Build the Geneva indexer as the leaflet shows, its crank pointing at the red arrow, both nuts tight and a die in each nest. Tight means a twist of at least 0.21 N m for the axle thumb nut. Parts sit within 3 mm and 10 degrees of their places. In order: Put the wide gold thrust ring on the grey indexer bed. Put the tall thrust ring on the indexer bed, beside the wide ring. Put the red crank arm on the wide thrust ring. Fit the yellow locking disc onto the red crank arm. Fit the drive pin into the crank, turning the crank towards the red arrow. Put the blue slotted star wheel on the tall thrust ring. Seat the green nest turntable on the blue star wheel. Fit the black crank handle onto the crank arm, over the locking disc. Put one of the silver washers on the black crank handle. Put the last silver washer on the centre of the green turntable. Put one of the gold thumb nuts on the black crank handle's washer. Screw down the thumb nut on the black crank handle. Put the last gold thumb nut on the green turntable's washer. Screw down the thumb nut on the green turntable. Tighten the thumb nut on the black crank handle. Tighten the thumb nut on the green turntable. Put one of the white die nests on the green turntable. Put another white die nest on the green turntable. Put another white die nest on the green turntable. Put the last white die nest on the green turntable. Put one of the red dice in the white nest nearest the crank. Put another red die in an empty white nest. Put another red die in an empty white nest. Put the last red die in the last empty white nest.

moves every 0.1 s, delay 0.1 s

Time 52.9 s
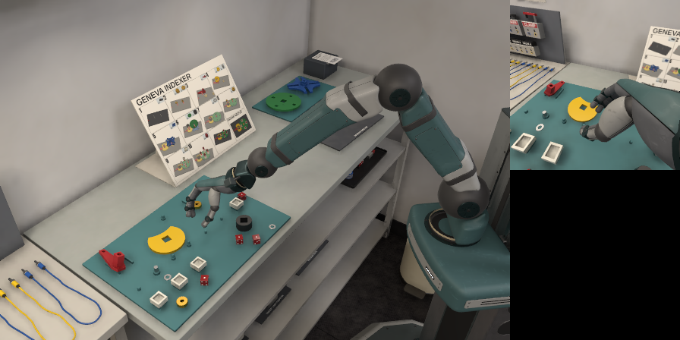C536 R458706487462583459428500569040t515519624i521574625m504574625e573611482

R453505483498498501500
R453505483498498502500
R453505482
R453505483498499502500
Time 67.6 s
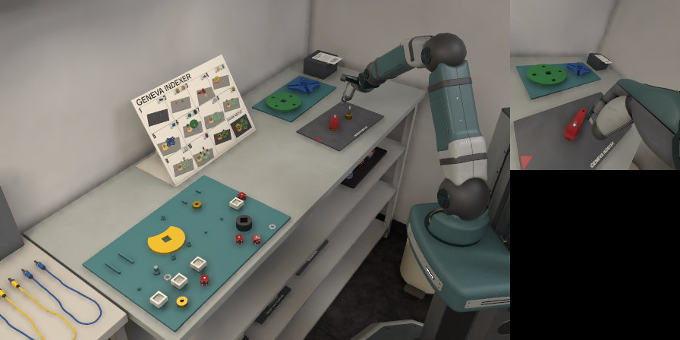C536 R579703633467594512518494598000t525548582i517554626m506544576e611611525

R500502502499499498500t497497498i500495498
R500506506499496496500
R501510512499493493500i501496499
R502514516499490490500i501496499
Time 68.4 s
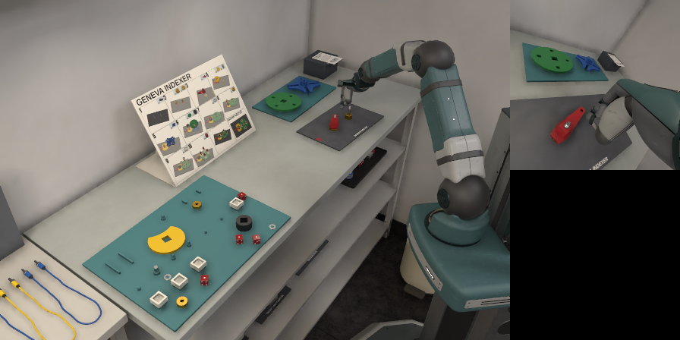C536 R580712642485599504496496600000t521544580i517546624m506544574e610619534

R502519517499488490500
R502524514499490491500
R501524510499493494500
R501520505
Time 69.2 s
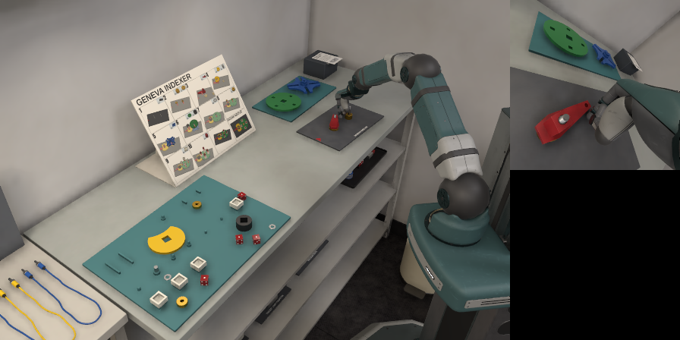C536 R581726649500600500479500598000t521544580i517548624m506544574e608633545

hold
hold
R495499502500499500500
R490500504500498500500
R488500505500498500500
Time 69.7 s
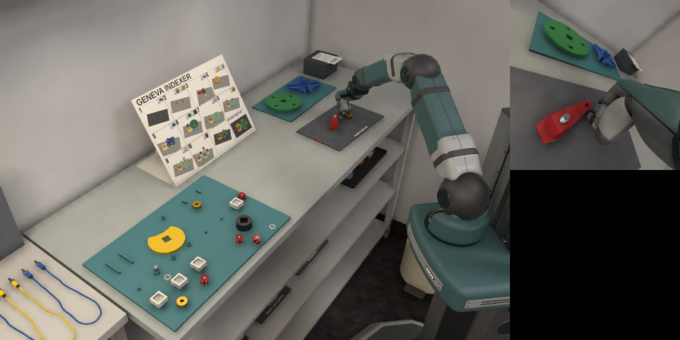C536 R581726649500600500479500598000t521544580i517548624m506544574e608633545

R488501504500498500500
R489499502
R490500501500499500500
R493500501500499500500
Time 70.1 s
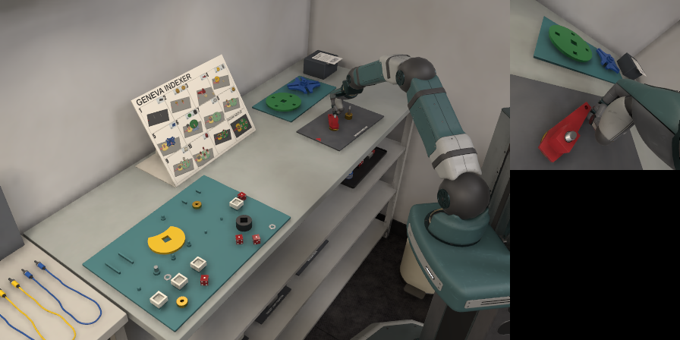C536 R576727651500600500476500597000t521544580i517548624m506544574e605636547

R496498500
R500487500
R502475500
R502465500
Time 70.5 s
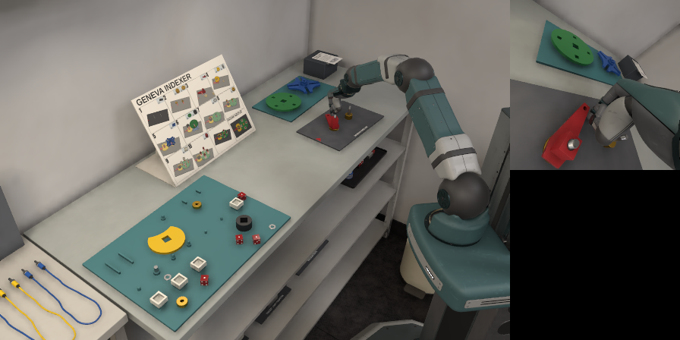C536 R574725651500600500475500597000t521544580i517548624m506544574e605636546

R501462499
R501467500
R500476500
R500485500
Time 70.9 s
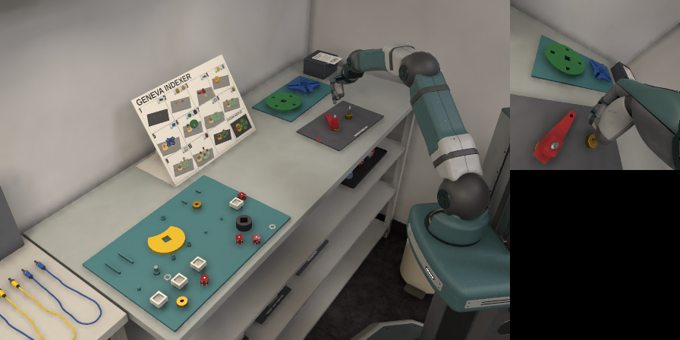C536 R575710651500600500475500597000t521544580i517548624m506544574e606630543

R500491500
R500496500
hold
hold
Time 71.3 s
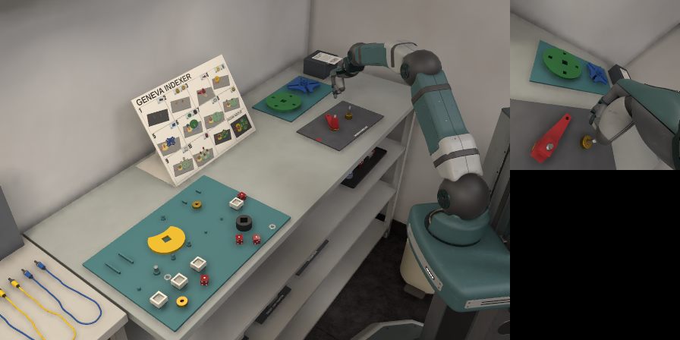C536 R575706651500600500475500597000t521544580i517548624m506544574e606629542

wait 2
Rt500500502i500503501
Rt499500515i498517504
Rt497483537i498536504
Rt495455541i498546500
Rt495446526i500541496
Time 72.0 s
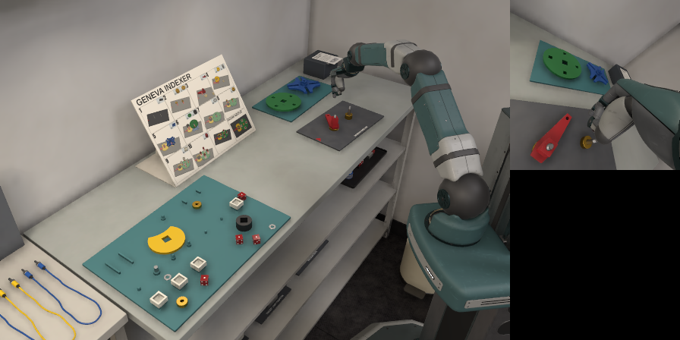C536 R575706651500600500475500597000t520543597i516565628m506544574e606629542

hold
Rt499483499
Rt500494498
hold
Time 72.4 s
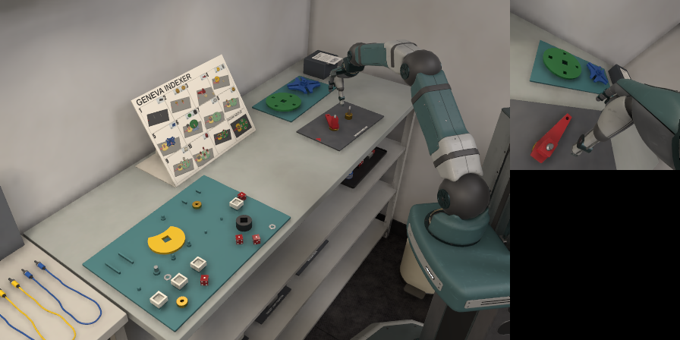C536 R575706651500600500475500597068t515490624i515603625m506544574e606629542

hold
R510500493500502500500t500503501i500499500
R521500485500503500500
R533499477500505501500
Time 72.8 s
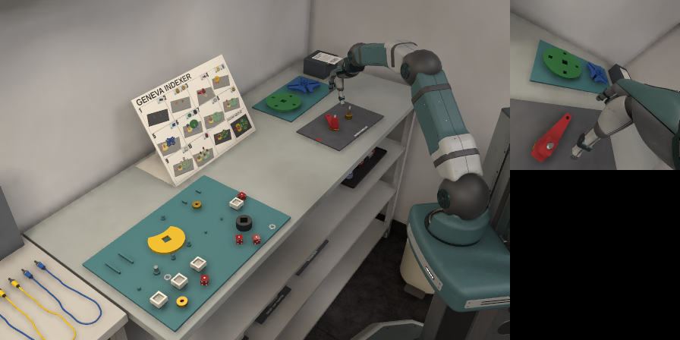C536 R576706650500600500476500597070t515488623i516602625m506544574e607627541

R538499473500506501500
R534500476499505500500
R526500482499504500500
R517500490499503500500
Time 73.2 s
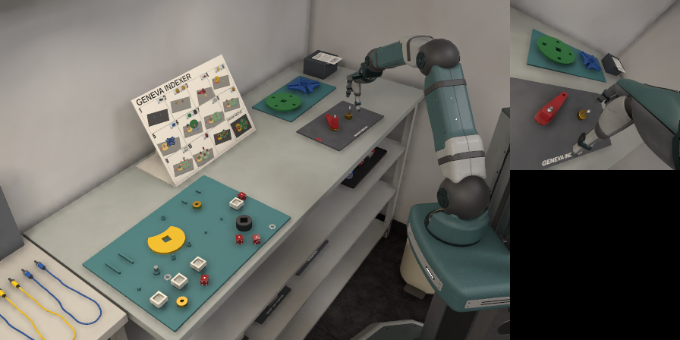C536 R590706640499600500484500599064t515492624i516598626m506544574e613617533

R510500494
R505500497
R502500499500500500500
R501500500
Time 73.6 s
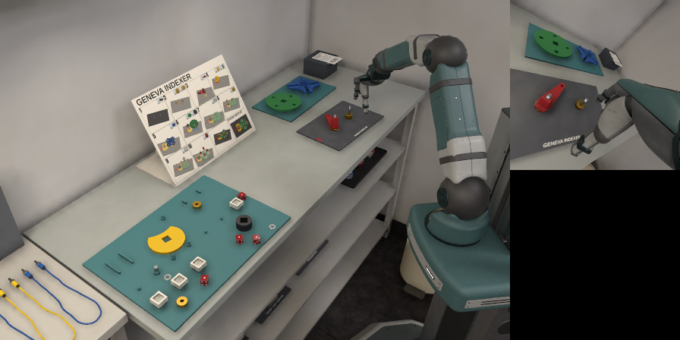C536 R595706637499600500486500599065t515491624i516598626m506544574e615615530

hold
B500500501
B500500507
B500500518
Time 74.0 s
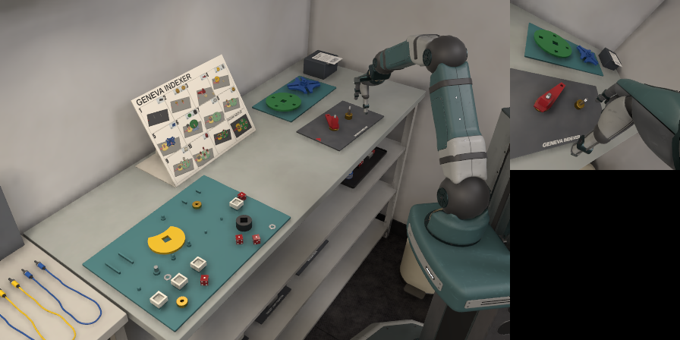C536 R595706637499600500486500599065t515491624i516598626m506544574e615615530

B500500532
R499499500 B500500544
B500500555
R499500500 B500500564
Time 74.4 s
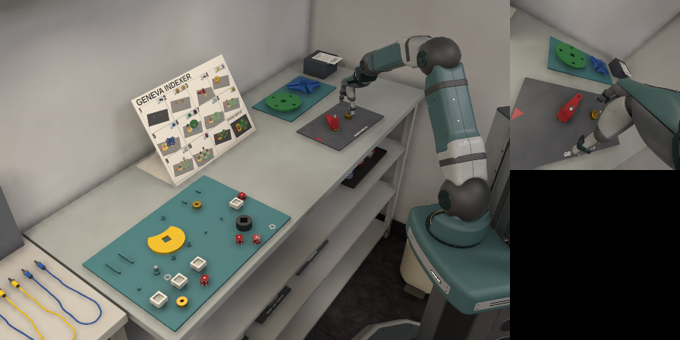C536 R578706632499600500476500597065t515491624i516598626m506544574e610615528

B500500571
R499500499 B500500575
B500500578
B500500579
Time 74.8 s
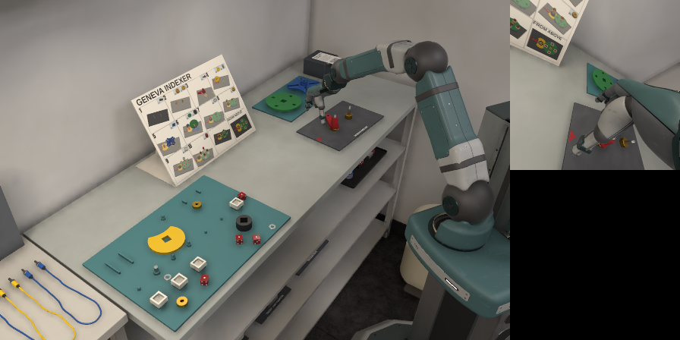C536 R547706615499600499456500590065t515491624i516598626m506544574e601615521

B500500576
B500500571
B500500565
R500500500 B500500556
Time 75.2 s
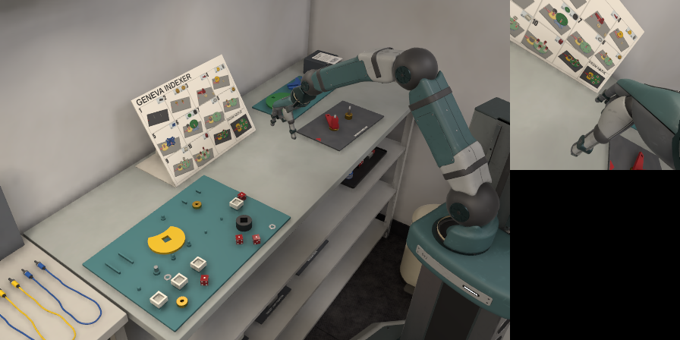C536 R519706592499600499438500578065t515491624i516598626m506544574e592615512

B500500546
R500500501 B500500534
B500500521
R501500501 B501500508
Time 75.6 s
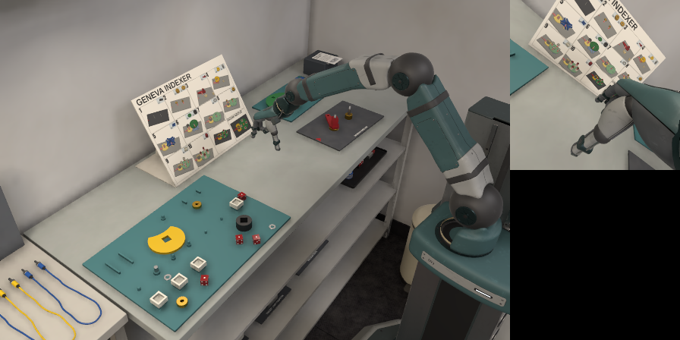C536 R506706577499600499428500570065t515491624i516598626m506544574e587615505

B506500501
B513500499
B522500500
B531500500
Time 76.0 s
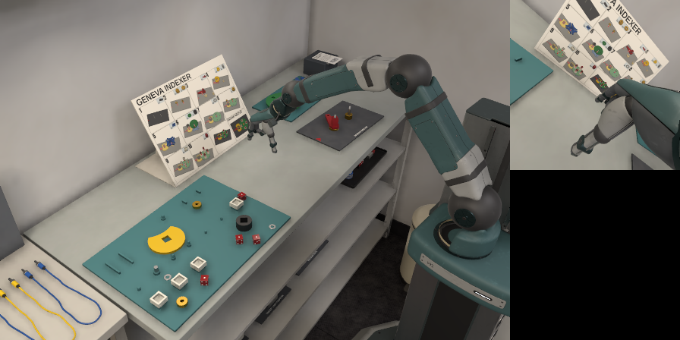C536 R503706574499600499428500569065t515491624i516598626m506544574e585615503

B540500500
B547500501
B554500501
B560500501
